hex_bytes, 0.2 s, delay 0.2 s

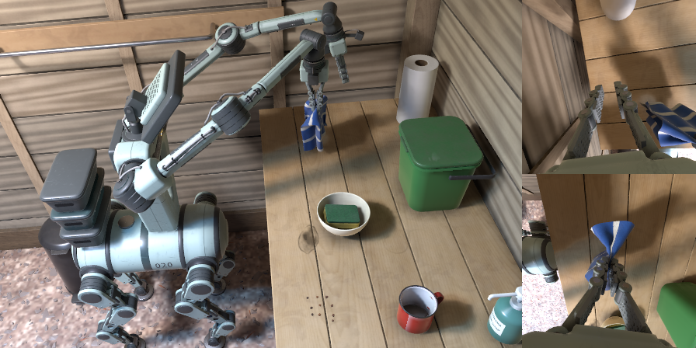R 117 918 1325, 5 99 9, 98 -4 -18, 4. L 226 915 1492, 24 97 8, 13 5 -99, 22. Camera 1935, -5 67 74, 100 7 0

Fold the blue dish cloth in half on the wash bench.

8147E27FB80A8169D1FFF800801800800800800CE9
